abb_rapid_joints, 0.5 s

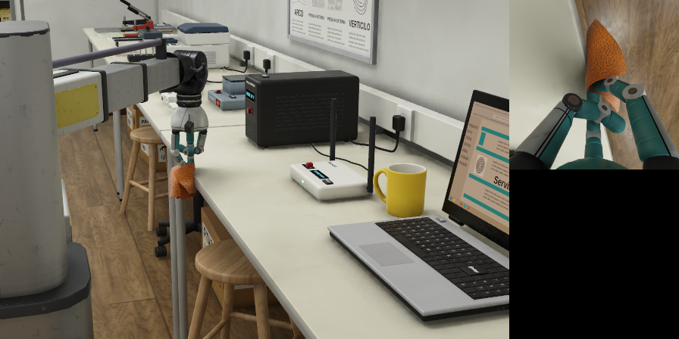R joints 38 141 141 0 -90 -86, 617 -443 19, 0 1 -100, 66 75 1, 14, tips 0 28 99, 9 3 146, -7 3 146. Torso joints 565. Camera -1129 -104 510, 92 -27 -27, -28 -96 0
MoveAbsJ [38.2,140.7,140.7,0.5,-90.4,-86.5], vmax, fine, tool0;
g_MoveTo 14.1;
Set_thumb [0.0,28.1,99.3];
Set_index [8.7,3.0,145.7];
Set_middle [-7.4,2.7,145.8];
Set_torso [564.6];

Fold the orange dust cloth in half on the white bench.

MoveAbsJ [38.3,142.0,142.0,0.5,-90.4,-86.0], vmax, fine, tool0;
g_MoveTo 0.0;
Set_thumb [0.0,28.1,100.6];
Set_index [4.0,2.1,143.6];
Set_middle [-3.7,2.2,143.9];
